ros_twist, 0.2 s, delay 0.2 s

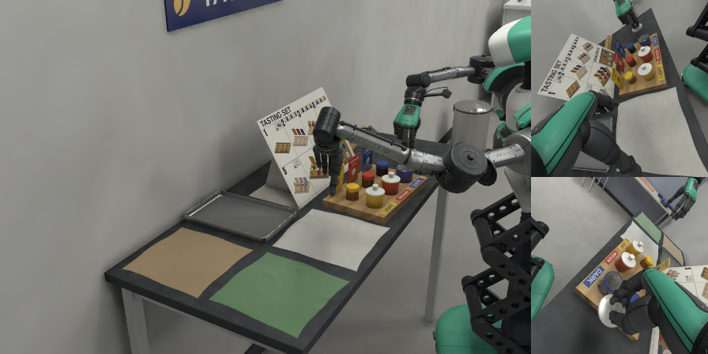R 371 -182 933, 0 0 -100, 31 95 0, 9, tips 15 33 124, 24 55 126, 6 59 125, -10 43 55, -22 42 51. L 595 307 1022, 0 0 -100, 0 100 0, 96, tips 15 12 123, 21 -106 124, 4 -106 125, -13 -107 122, -28 -104 102. Base. Camera 523 1688 1676, 16 -89 -42, -99 -17 -3

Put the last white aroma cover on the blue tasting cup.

right_twist: {linear: {x: 0.027, y: 0.115, z: 0.002}, angular: {x: 0.00, y: 0.00, z: 0.00}}
right_gripper: {position: 0.000}
right_thumb: {thumb_x: 0.000, thumb_y: 0.000, thumb_z: 0.000}
right_index: {index_x: 0.000, index_y: 0.000, index_z: 0.000}
right_middle: {middle_x: 0.000, middle_y: 0.000, middle_z: 0.000}
right_ring: {ring_x: 0.000, ring_y: 0.000, ring_z: 0.000}
right_little: {little_x: 0.000, little_y: 0.000, little_z: 0.000}
left_twist: {linear: {x: 0.000, y: 0.000, z: 0.000}, angular: {x: 0.00, y: 0.00, z: 0.00}}
left_gripper: {position: 0.096}
left_thumb: {thumb_x: 0.000, thumb_y: 0.000, thumb_z: 0.000}
left_index: {index_x: 0.000, index_y: 0.000, index_z: 0.000}
left_middle: {middle_x: 0.000, middle_y: 0.000, middle_z: 0.000}
left_ring: {ring_x: 0.000, ring_y: 0.000, ring_z: 0.000}
left_little: {little_x: 0.000, little_y: 0.000, little_z: 0.000}
cmd_vel: {linear: {x: 0.000, y: 0.000}, angular: {z: 0.00}}
